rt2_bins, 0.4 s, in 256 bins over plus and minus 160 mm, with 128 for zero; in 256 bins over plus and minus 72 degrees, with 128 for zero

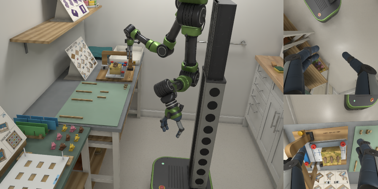R 493 -524 210, 1 1 -100, -5 100 1, 126, tips 0 -75 145, 12 74 146, -12 74 146. L 139 489 166, 0 -6 -100, -78 62 -4, 59, tips 0 39 145, 12 -37 147, -12 -38 146. Base. Camera 202 1615 949, 8 -89 -46, -99 -10 3

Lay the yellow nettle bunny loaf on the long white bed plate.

0 118 128 134 128 128 128 0 128 128 128 128 128 128 128 128 128 128 128 128 128 128 128 135 128 128 128 128 128 128 128 128 128 128 128 128
